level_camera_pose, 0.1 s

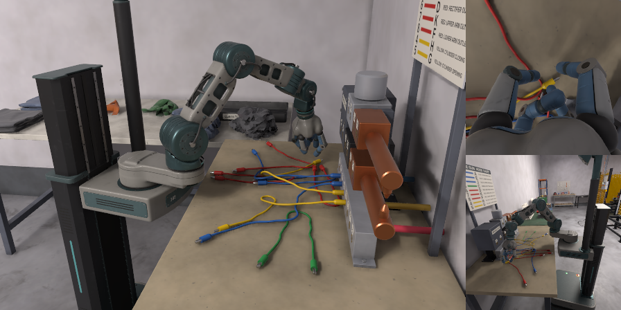R 271 550 1363, 19 95 26, 80 0 -60, 25, tips 0 -22 158, 45 0 157, 0 22 157, 23 0 98. Base. Camera 601, -1 38 93, 100 2 0
R568637591519595526580500440025t500500500i500500500m500500500r500500500 B500500500

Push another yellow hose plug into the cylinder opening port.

R573638589531592523560500420024i501500500r500500501
